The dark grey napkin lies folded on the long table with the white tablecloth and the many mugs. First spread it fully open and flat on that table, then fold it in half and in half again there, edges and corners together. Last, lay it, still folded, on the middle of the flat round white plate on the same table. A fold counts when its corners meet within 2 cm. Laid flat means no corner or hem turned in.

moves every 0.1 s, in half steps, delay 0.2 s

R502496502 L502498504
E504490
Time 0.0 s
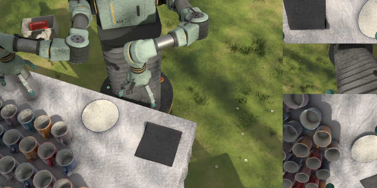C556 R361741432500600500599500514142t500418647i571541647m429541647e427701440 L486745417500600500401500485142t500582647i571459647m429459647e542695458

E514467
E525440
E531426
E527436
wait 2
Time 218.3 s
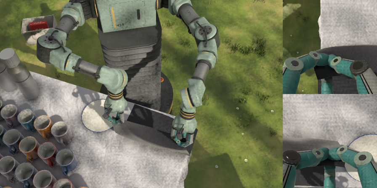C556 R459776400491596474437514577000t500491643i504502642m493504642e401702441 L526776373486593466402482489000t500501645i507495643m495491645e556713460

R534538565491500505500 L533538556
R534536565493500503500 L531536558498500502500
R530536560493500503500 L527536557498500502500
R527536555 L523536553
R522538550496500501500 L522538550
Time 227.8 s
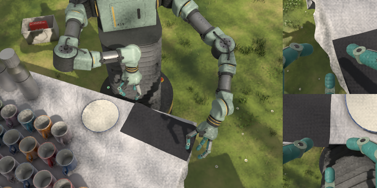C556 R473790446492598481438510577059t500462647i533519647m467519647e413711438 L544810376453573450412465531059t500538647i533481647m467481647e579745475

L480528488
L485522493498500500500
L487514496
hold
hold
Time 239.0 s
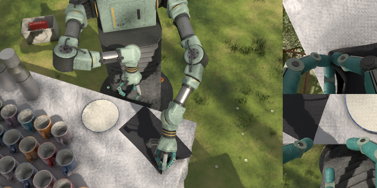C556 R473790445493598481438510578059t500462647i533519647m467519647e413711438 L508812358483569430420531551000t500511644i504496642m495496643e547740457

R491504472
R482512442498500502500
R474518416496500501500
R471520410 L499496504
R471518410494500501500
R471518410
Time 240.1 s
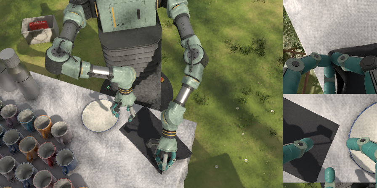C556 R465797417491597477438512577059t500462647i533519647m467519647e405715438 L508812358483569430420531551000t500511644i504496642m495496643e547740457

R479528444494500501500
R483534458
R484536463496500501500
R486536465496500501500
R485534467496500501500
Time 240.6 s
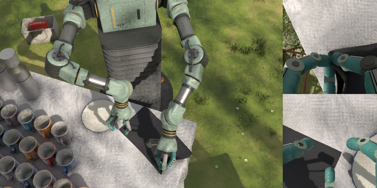C556 R460803404490596474438514577059t500462647i533519647m467519647e403719438 L508812358483569430420531551000t500511644i504496642m495496643e547740457

R490524476496500501500
hold
hold
hold
hold
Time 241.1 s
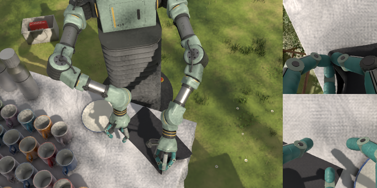C556 R458809398489595472437515576059t500462647i533519647m467519647e404724438 L508812358483569430420531551000t500511644i504496642m495496643e547740457

hold
hold
R502496502
R504496503
hold
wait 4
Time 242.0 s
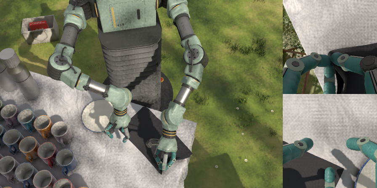C556 R458809398489595472437515576059t500462647i533519647m467519647e404724438 L508812358483569430420531551000t500511644i504496642m495496643e547740457

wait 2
R493508505
R489518506
R487526506
R491526505
R495518503
R501510504
R509502510
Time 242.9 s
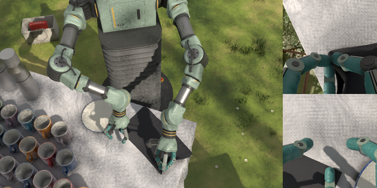C556 R457813399489595472437515576059t500462647i533519647m467519647e403726438 L508812358483569430420531551000t500511644i504496642m495496643e547740457

R513498516
R519498521
R523496522
R525496522
R525496522
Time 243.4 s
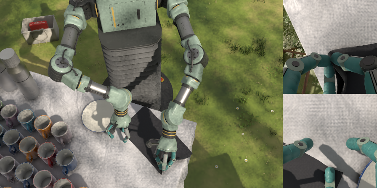C556 R459814401489595472437515576059t500462647i533519647m468519646e404727438 L508812358483569430420531551000t500511644i504496642m495496643e547740457

R525498522
R523498520
R525498520
R523498520
R518498515
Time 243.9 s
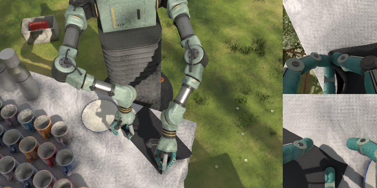C556 R463814405489595472437515576059t500462647i533519647m468519646e408727437 L508812358483569430420531551000t500511644i504496642m495496643e547740457

Rm498501501
hold
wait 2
Rm497501500
hold
Rm496501500
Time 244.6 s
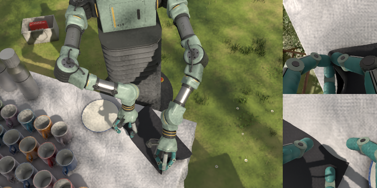C556 R466814407489595472437515576059t500462647i533519647m468519646e410727437 L508812358483569430420531551000t500511644i504496642m495496643e547740457

hold
R500496502
R500490502
R500482502m497501501
R500476502
R500474502500498500500m501500500
R497482495507486505500m502499500
R494492489517474509500
R491500480524466514500
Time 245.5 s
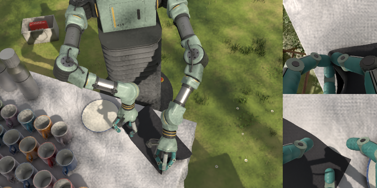C556 R466811407489595472437515576061t500462647i533519647m465520647e410726437 L508812358483569430420531551000t500511644i504496642m495496643e547740457

R492504478528462515500
R492504478528460515500
R491504480528462515500
R494506487518472511500
R497510493
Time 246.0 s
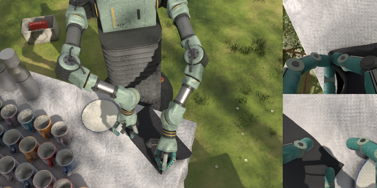C556 R465811403485598484422499562060t500462647i533519647m467519647e413724437 L508812358483569430420531551000t500511644i504496642m495496643e547740457

R500514500
R500516502
R500518502500500500500
R498516502
R498510502
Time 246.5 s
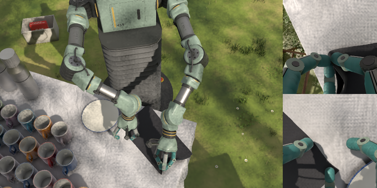C556 R464814402482598490415490551060t500462647i533519647m467519647e417726437 L508812358483569430420531551000t500511644i504496642m495496643e547740457

R499504504
R503502509
R508502514
R513502518
R517502521
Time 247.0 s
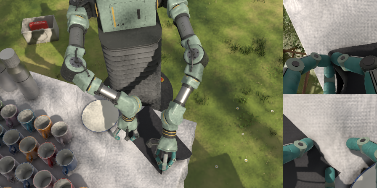C556 R464816402482598490415490551059t500462647i533519647m468519646e418727437 L508812358483569430420531551000t500511644i504496642m495496643e547740457

R518500523t500499500
R518500523m495500501
R518500523
R516500523t500498501m494500501
Rm493500501
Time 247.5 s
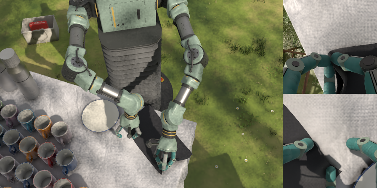C556 R467816405482598490415490552057t500463646i533519647m470519646e419727437 L508812358483569430420531551000t500511644i504496642m495496643e547740457

R506500511
Rm493500501
Rt500499500
R501502506
hold
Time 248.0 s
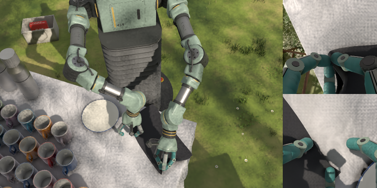C556 R469816407482598490415490551059t500462647i533519647m468519646e420727437 L508812358483569430420531551000t500511644i504496642m495496643e547740457

Rm493500501 L499498504t500480488i479514482m522514481
L502500498t500490495i491507493m511507492
L507502495t500505501i508497502m494497501
Rm493501501 L512500490t500510503i513494505m487493504
L518500489t500513503i517492505m483491504
L521498485i512494503m488493503
L523500484t500506500i508496501m493496501
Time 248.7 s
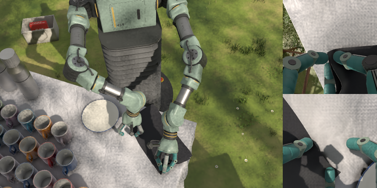C556 R469816407482598490415490551059t500462647i533519647m468519646e420727437 L509813356483569430420531551015t500518646i513493645m488492645e545741457

Rm492501502 L525498482i503498500
L527492482t500504500i504497500m496498500
L533482483
R499502506 L539470497501500504500t500507500i506496500m494496500
R498502510 L544452518504498513500t500510500i509495500m491495500
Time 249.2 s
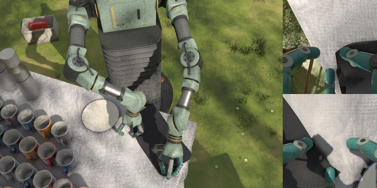C556 R469815407482598490415490551059t500462647i533519647m468519646e420727437 L514812352483569430420531551038t500527647i523487647m477486647e542745457

R496502513t500501500 L550436539506496521500
R495502515t500501500 L549430555507494528500
R493502517m491502502 L545438571510496526500t500505500i504498500m495498500
R491502517 L536452587514498525500t500512500i510494500m490494500e608448545
R491502517m491504502 L527468604517500521500t500515500i513492500m487492500
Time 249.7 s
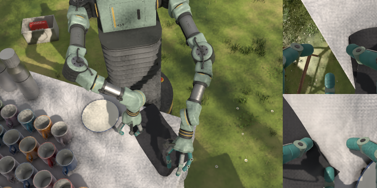C556 R469815408482598490415490551058t500462647i533519647m468517646e420727437 L524803356476569432415520550059t500537647i532481647m468481647e555739459

R491502517m491505501 L521478617519502519500
L515484624519502519500
Rm492506501 L515488626519502518500
R495502507 L515488626517502517500
Rm493506502 L515490626517502517500
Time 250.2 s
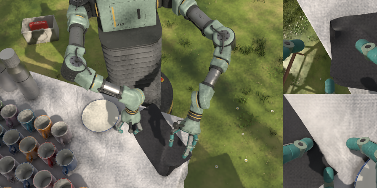C556 R468815411482598490415490551059t500462647i533519647m466517646e418726437 L529797377466572440414502551089t500553647i545474647m455474647e576728470

L511490626519502519500
Rm493506502 L507494625519502519500
L495500625517502517500
Rm494506501 L481508623516502513500
L465516622515502509500e531502542
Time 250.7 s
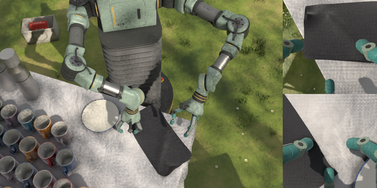C556 R468815411482598490415490551060t500462647i533519647m466518647e418726437 L532796402456574449415484550089t500553647i546473647m454473647e593725485

L453522620513502506500
Rm495505501 L447526619513500506500
L445528618513500506500
L444530614513500506500
Rm496505501 L441530608513502506500
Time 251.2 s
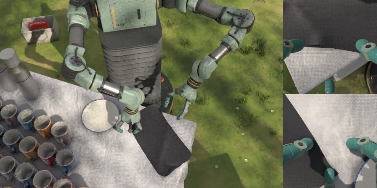C556 R468815411482598490415490551060t500462647i533519647m466519647e418726437 L524800426451575456417475549089t500553647i546473647m454473647e600727495

L436532590509500506500
L430534567
Rm497504501 L424538544
L421540525e457556452
L416540516e450556447
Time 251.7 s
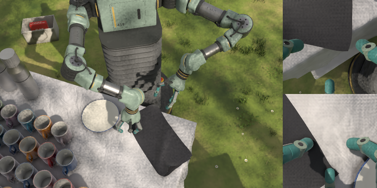C556 R468815411482598490415490551061t500462647i533519647m466520647e418726437 L512807445448576461418468547089t500553647i546473647m454473647e602737498

L417542512e442558445
L429534510e452554459
Rm498503502 L454520506500500500500
L479506505
L493500503
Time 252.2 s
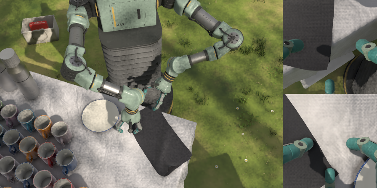C556 R468815411482598490415490551061t500462647i533519647m466520647e418726437 L497815448448576461418468547089t500553647i546473647m454473647e592749489

Rm498503501
hold
hold
Rm498502500
L498498500
Rm499502500 L498500498
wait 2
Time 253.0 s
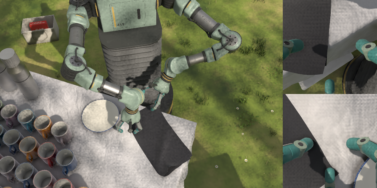C556 R468815411482598490415490551060t500462647i533519647m466519647e418726437 L495816448448576461418468547089t500553647i546473647m454473647e591751488

hold
L490506490
L482516477
L474518465
Rm500502501 L472512461
L474504463
